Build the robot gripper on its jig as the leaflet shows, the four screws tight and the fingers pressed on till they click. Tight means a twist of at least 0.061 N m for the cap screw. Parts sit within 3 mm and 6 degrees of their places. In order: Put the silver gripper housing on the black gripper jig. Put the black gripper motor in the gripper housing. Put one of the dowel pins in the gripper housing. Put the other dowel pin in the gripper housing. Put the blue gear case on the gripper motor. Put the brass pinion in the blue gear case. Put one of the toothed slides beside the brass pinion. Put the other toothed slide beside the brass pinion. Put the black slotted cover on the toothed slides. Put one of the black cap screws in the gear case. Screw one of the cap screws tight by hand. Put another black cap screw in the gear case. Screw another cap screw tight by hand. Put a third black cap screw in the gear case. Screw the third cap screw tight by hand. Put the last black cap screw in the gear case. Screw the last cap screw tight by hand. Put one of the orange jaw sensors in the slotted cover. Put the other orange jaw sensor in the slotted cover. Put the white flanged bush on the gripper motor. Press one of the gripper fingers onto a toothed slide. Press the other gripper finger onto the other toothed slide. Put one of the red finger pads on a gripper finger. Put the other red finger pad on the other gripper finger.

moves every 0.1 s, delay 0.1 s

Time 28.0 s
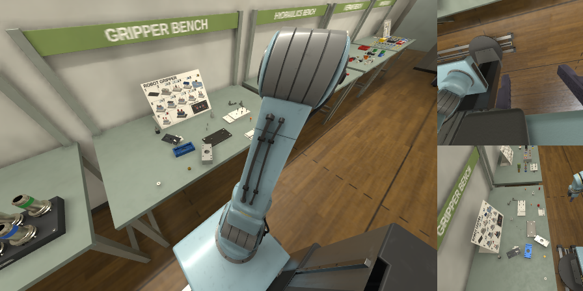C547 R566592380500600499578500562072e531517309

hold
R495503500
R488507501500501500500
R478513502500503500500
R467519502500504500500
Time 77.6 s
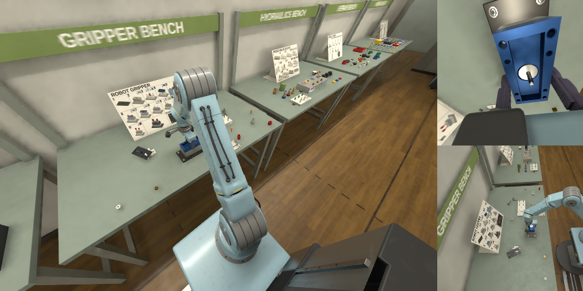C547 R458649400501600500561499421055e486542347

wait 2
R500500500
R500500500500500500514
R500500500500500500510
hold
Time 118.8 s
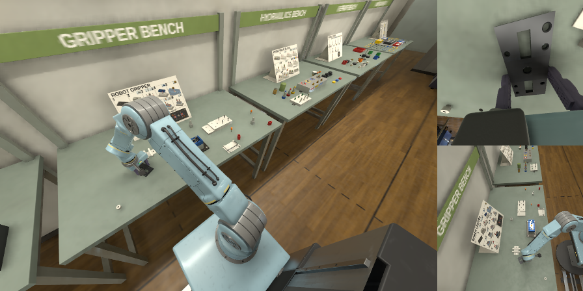C547 R398664357501600499544501590055e453556334

R500502500
R500500500
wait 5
R500500500500500500515
R500500500500500500511
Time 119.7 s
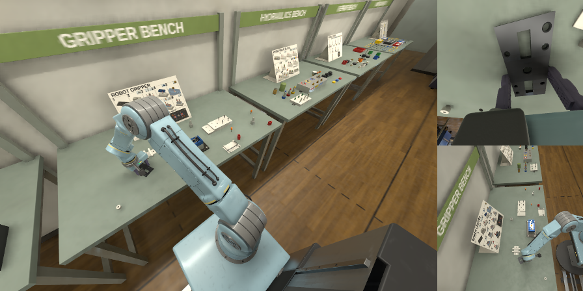C547 R398664357501600499544501590055e453556334

hold
hold
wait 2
R500499499
R500498499
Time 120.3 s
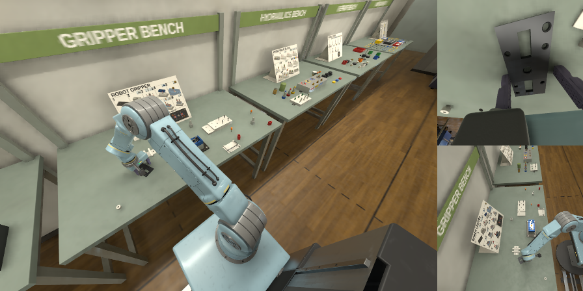C547 R398664357501600499544500590066e453556334

R499491498
R499485498501500500505
R500488498
hold
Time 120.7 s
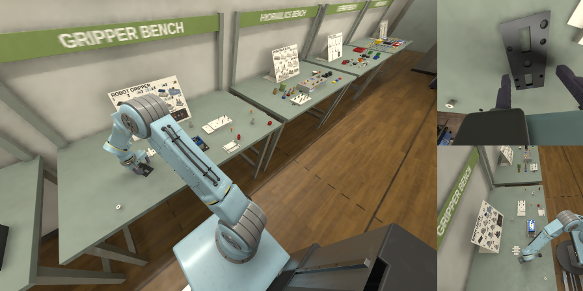C547 R397659356501600500545500590071e454554333

hold
hold
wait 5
R500504501
R500508501
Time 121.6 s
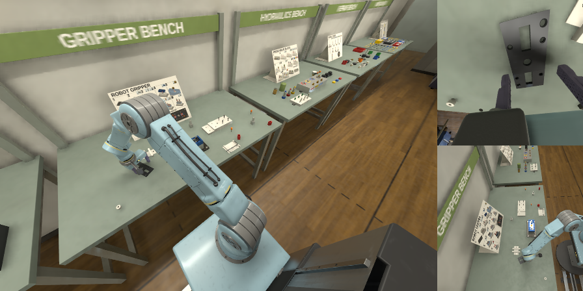C547 R397659356501600500544500590071e454553332

R499509501
R500508500
R501506501500501500500
R501504502
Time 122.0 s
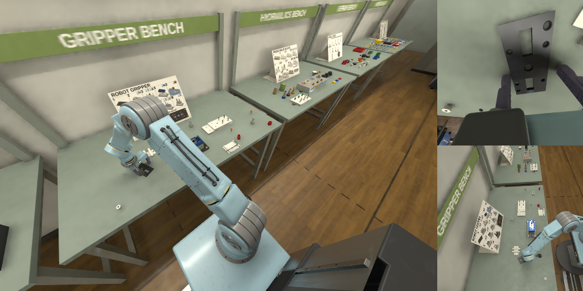C547 R397663356501600500545500590071e453556333

hold
hold
R500500500500500500460
R500500500500500500460
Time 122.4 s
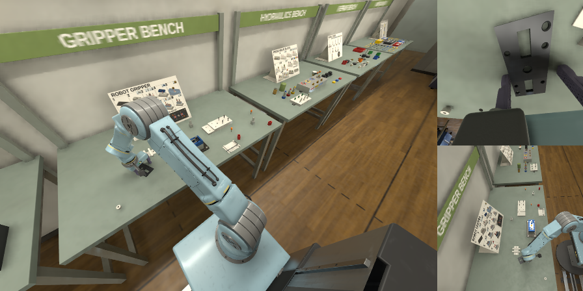C547 R398664357501600500545500589071e453556334

R500500500500500500460
R500500500500500500460
R500500500500500500490
R500500500500500500490
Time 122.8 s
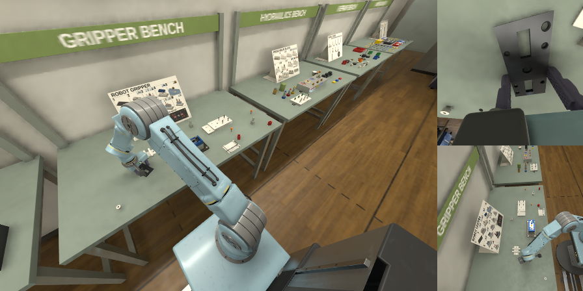C547 R398664357501600500545500589055e453556334

R500500500500500500490
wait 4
R500490500500499500500
R501479501500497500500
R507466503500493500500
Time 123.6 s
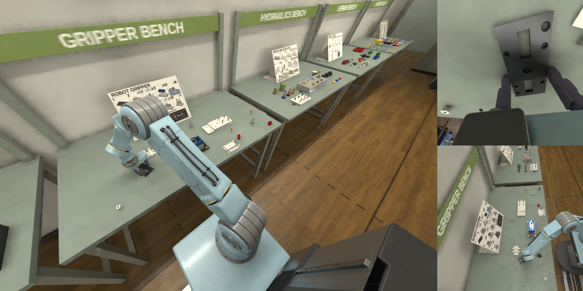C547 R398662357501600500545500589055e454555333

R514457507500489500500
R527456514500484500500
R538461519500480500500
R547472524499478500500
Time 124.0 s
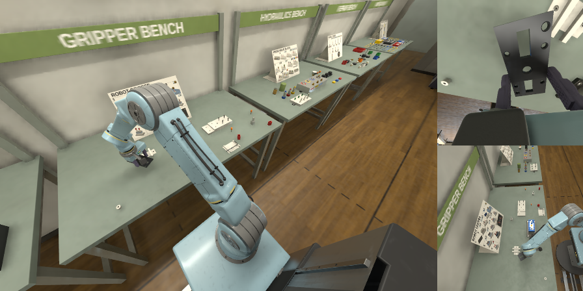C547 R404646360501600500529500596055e464545333

R552482525499476500500
R554490526500475500500
R554493527501475500500
R554495527500475500500
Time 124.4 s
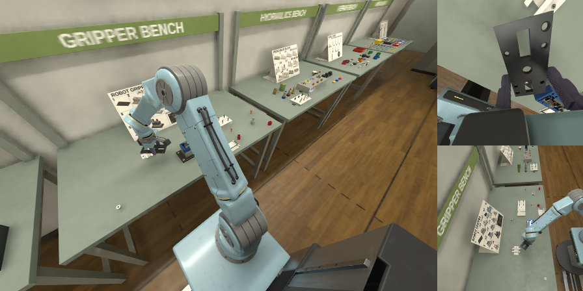C547 R426636371500600499494501600055e482536336

R555496527500476500500
R555495527500478500500
R554496527500479499500
R551499526500482499500
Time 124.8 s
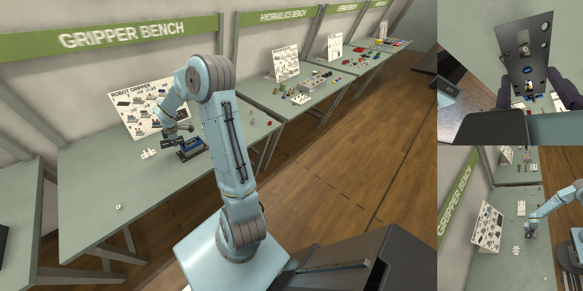C547 R450634383500600499459501591055e499533340

R546502523500486500500
R533505516500491500500
R520508509500496500500
R508506504
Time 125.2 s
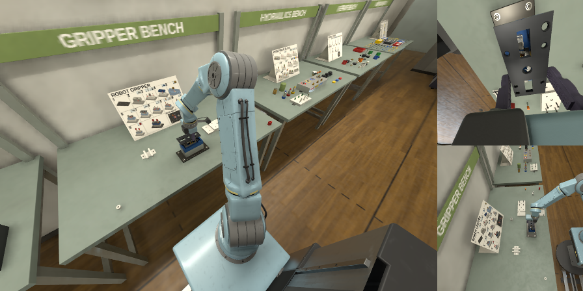C547 R469635392500600499440501580055e510533343

hold
hold
hold
R500500500500499500500
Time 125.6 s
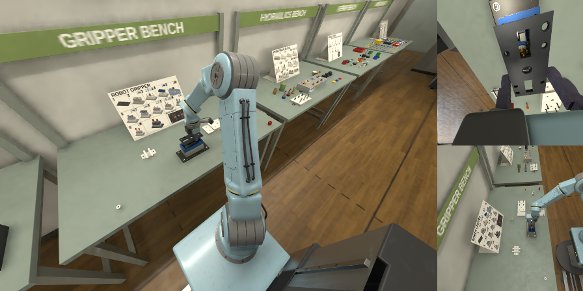C547 R471637393501600499440501580055e511533344

hold
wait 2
R499501499
R498503499
R497503498
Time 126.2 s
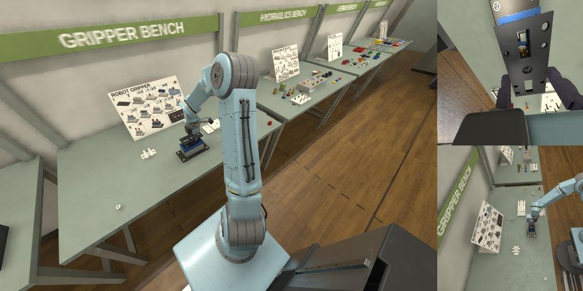C547 R471637393501600499439501579055e511533344

R497503498
R498503499
R500503500500500501500
R500502500
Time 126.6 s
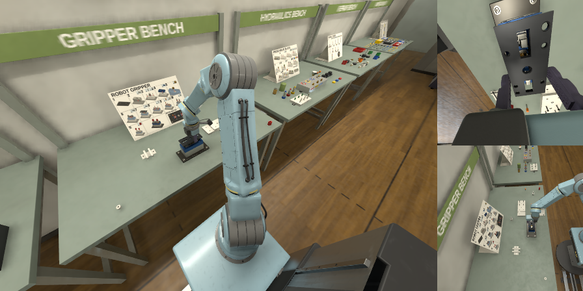C547 R470638393501600499439501579055e510534345

R500502500
R500504500
R500504500
R500504500
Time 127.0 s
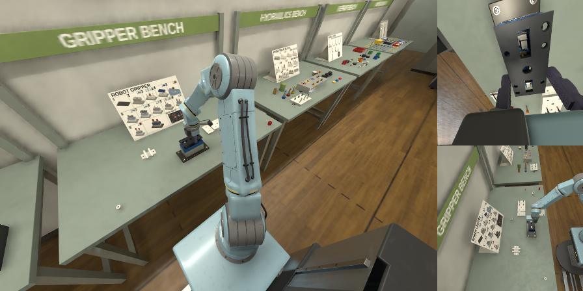C547 R470640393500600499439501579055e511534346

R500504500
R500505500
R500505500
R500505500
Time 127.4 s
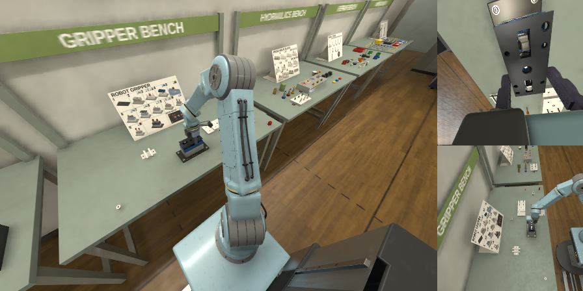C547 R470642393500600499439501579055e510535347

R501504500
R500504500
R500503500
R500502500
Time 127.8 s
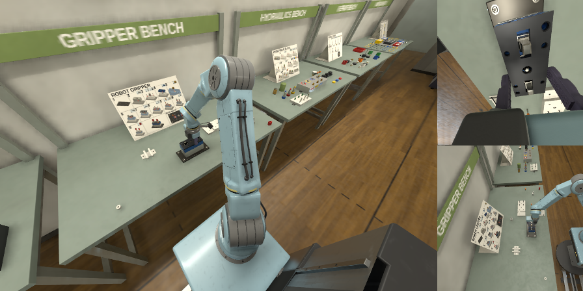C547 R470644393500600499439501579055e510536348

R500501500
hold
hold
R500501500500500500515
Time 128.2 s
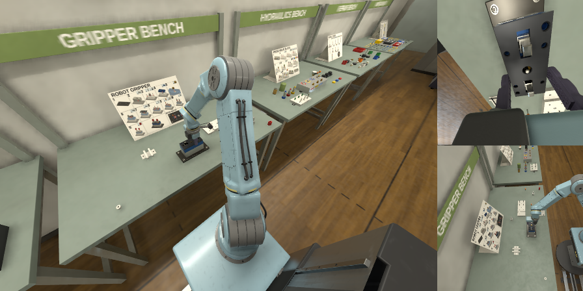C547 R470644393500600500439500579055e509536348

R500501500500500500510
hold
hold
hold
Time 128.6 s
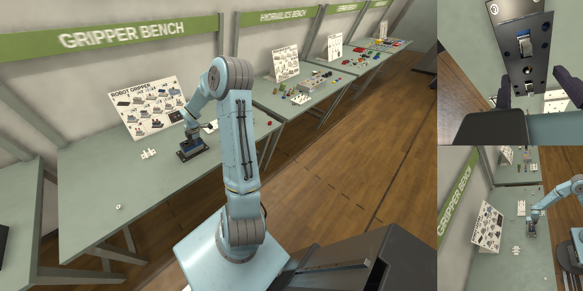C547 R470645393500600500439500579065e509536348

hold
R501500499
R501498499
R501490500
R502481503500501500460
R509477515500504500460
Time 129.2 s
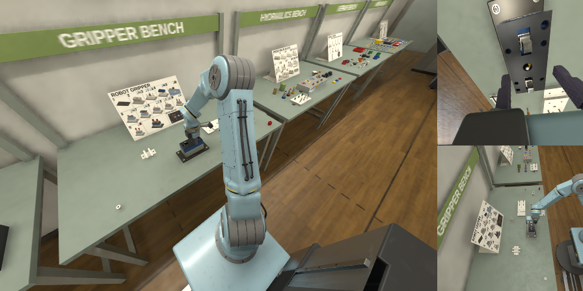C547 R471641393500600500439500579065e510535347

R517478529500508500460
R526483543500513500468
R530490549500516500500
R532496554500518500500
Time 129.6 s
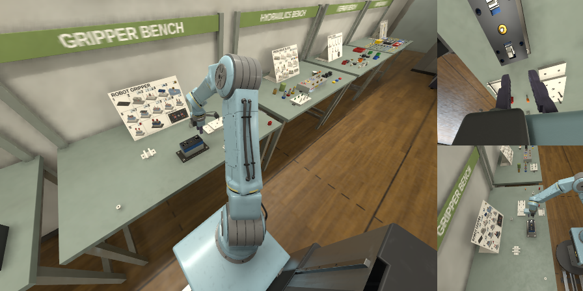C547 R479633407500600500452500588023e514535347

R533499554500520500500
R533501554500521500500
R533502553500521500500
R532507553500520500500
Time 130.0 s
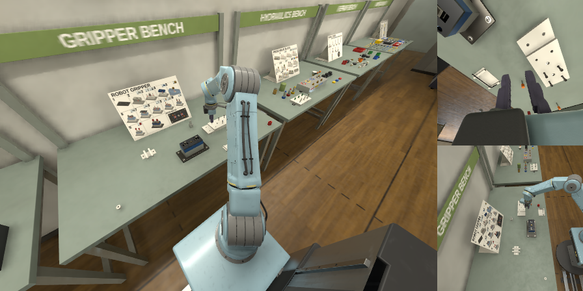C547 R494633430500600499480501598024e518545358

R531514551500519500500
R526526543500516499500
R519533532501512499500
R510532520501507500500
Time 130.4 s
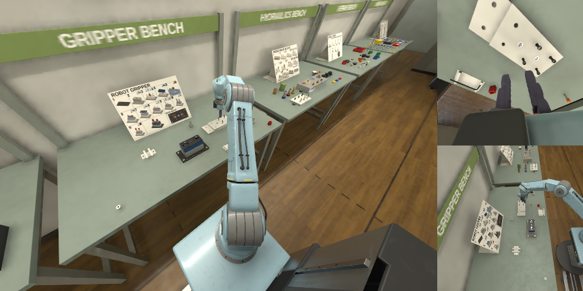C547 R506641450500600499507501600024e519563372

R504524508500503500500
R500513502
R499505500501501500500
hold
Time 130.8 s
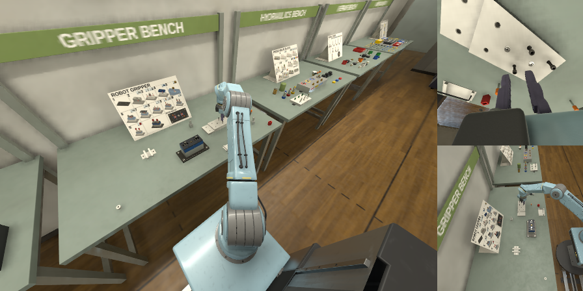C547 R508650454500600499512501599024e519573377

hold
hold
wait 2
R501503501
R503506501
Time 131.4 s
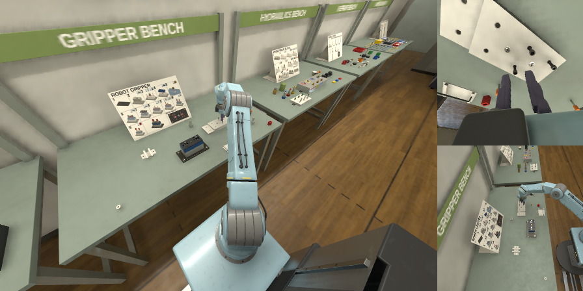C547 R508650454500600500512500599024e520572377

R503509501
R501508500
R500506501
R500503503
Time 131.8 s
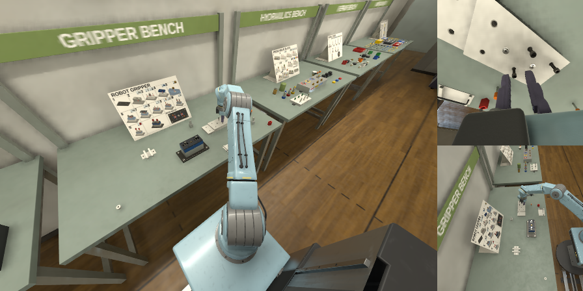C547 R509653454500600499512501599024e520574378

hold
hold
hold
R500500500500499500476
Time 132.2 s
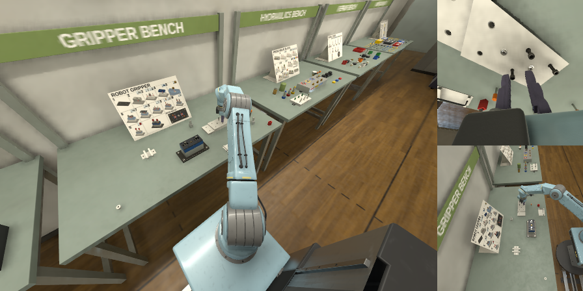C547 R509654455500600500512500599024e520575378

hold
hold
hold
hold
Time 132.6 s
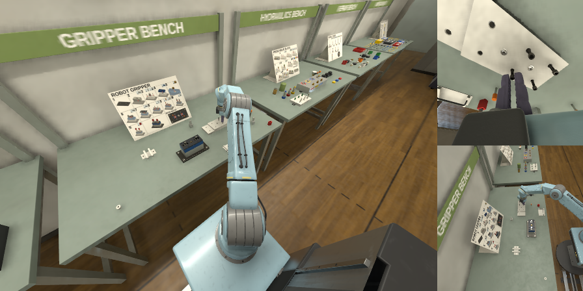C547 R509654455500600500511500599007e520575378

hold
hold
hold
R500493500
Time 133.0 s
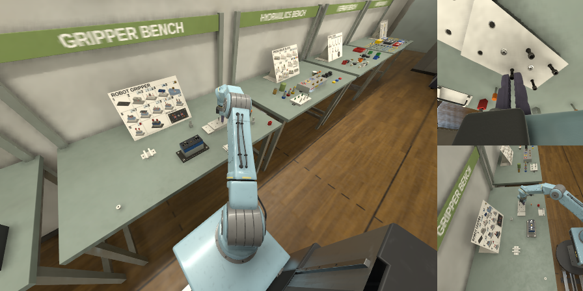C547 R509653455500600500511500599006e520575378

R500484499
R496475494
R489473487e500477489
R479474476e497467482
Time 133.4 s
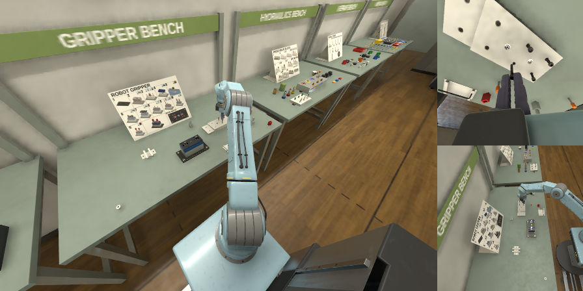C547 R508646453500600500511500599006e520571376

R471477465
R464481459
R463486457
R464488457
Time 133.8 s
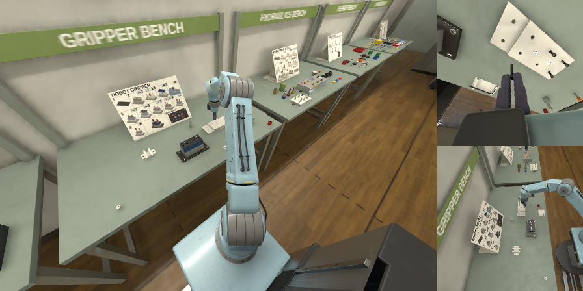C547 R494636438500600500511500599006e516555367

R464488457
R463490456
R463492457
R466494460
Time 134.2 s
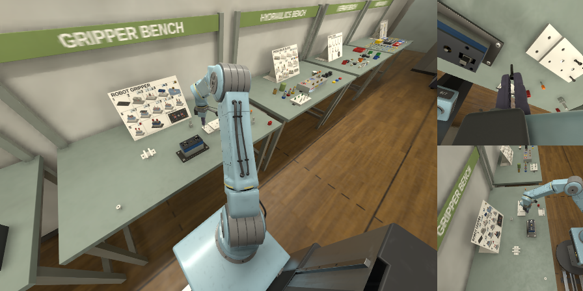C547 R478632419500600500511500599006e510542355

R470497464
R478502474
R487506485
R495506494
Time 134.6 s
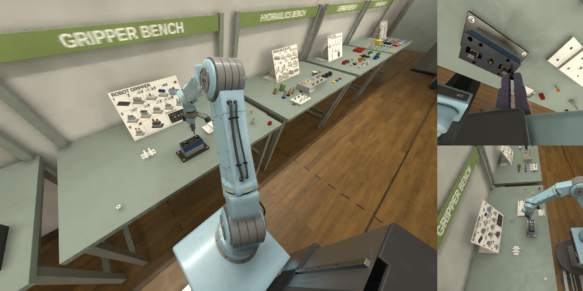C547 R467631405501600500511500599006e504536347

hold
R500500500
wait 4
R500501500
R500502500500501500500
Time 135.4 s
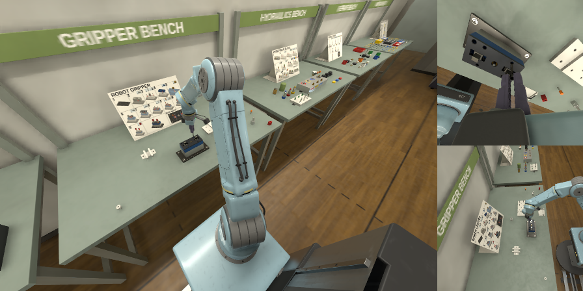C547 R466632404500600500511500599006e503536346

R500503500
R500503501
R500503501
R500502500
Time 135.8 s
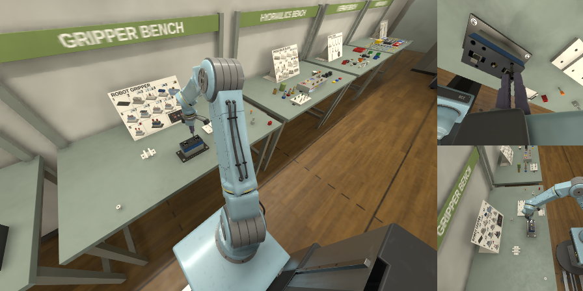C547 R466633405500600500512500599006e503537347

R500502500
R500502500
R500502500
R500502500
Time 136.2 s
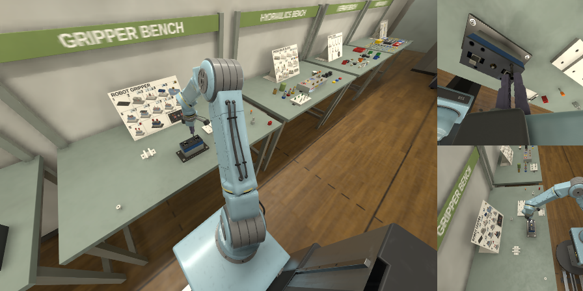C547 R466634405500600500512500599006e503537347

R500502500
R501502500
R501502499
R500502500
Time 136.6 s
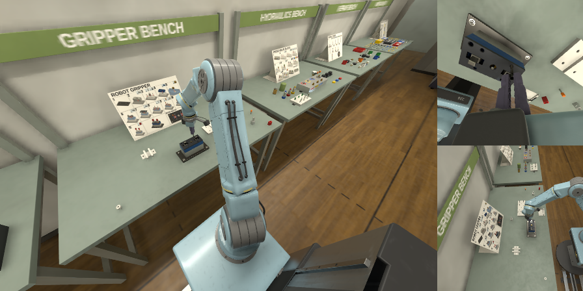C547 R466635405500600500512500599006e503537348

R500502500
R500502500
R500503500
R500504500
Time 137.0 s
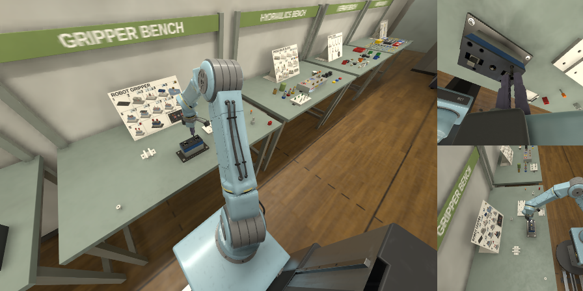C547 R466636404500600500512500599006e503537348

R500505500
R500506500
R500506500
R500505500
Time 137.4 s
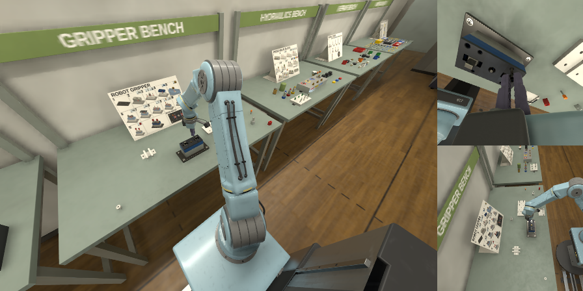C547 R466638404500600500512500599006e503538349

R500505500
R500505500
R500505500
hold
